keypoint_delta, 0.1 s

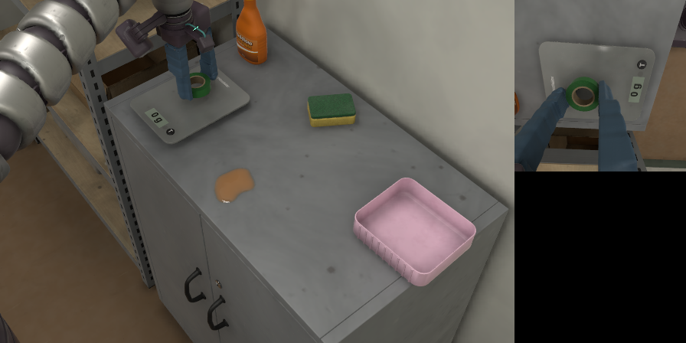R -177 915 1025, 0 100 0, -63 0 -78, 60. Camera 969, -2 75 66, 100 3 0

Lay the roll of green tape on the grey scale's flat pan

R500516498493500494504500508
